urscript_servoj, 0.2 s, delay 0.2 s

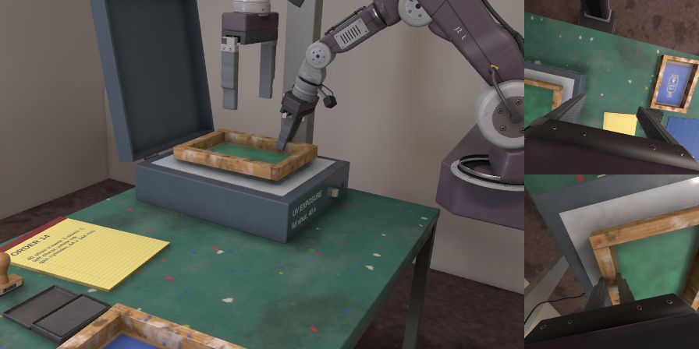R joints -8 54 72 -5 33 11, 622 -126 140, 34 0 -94, 0 100 0, 22. L joints 15 31 62 0 86 -15, 479 298 353, 0 0 -100, 0 100 0, 110. Torso joints 705. Camera -15 1116 550, 46 -82 -34, -86 -50 4
servoj([-0.1320, 0.9506, 1.2635, -0.0875, 0.5800, 0.1970]) # right
rq_move(204) # right
servoj([0.2613, 0.5463, 1.0886, 0.0012, 1.5060, -0.2614]) # left
rq_move(0) # left
set_torso([0.705])

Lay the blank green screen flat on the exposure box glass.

servoj([-0.1153, 0.9831, 1.2699, -0.0632, 0.5279, 0.1590]) # right
rq_move(255) # right
servoj([0.2607, 0.5461, 1.0890, 0.0004, 1.5062, -0.2607]) # left
